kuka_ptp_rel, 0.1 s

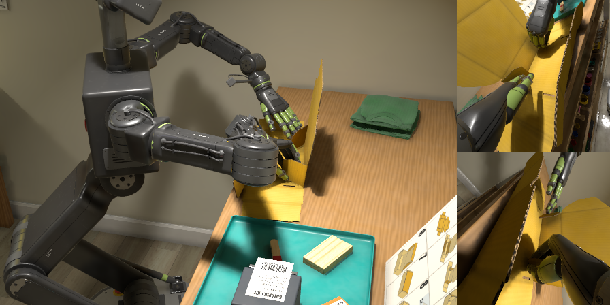R joints 95 43 -110 131 33 -64 42, 443 -103 858, 43 -30 -85, 58 82 0, 0, tips 15 40 123, 18 52 125, 3 51 124, -13 49 121, -27 49 109. L joints 97 57 -109 108 102 -38 -20, 463 156 855, 3 -5 -100, -45 89 -5, 29, tips 55 -104 75, 27 -143 97, 5 -153 102, -18 -145 97, -39 -121 88. Torso joints 337. Base. Camera 67 -1422 1732, 14 85 -50, 98 -17 -2

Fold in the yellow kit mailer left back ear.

L: PTP_REL {A1 0.06, A2 -0.01, A3 0.07, A4 0.04, A5 -0.01, A6 -0.09, A7 0.10}
L: GRIP(30.0)
L: SET_little({little_x -0.1, little_y 3.2, little_z 4.2})
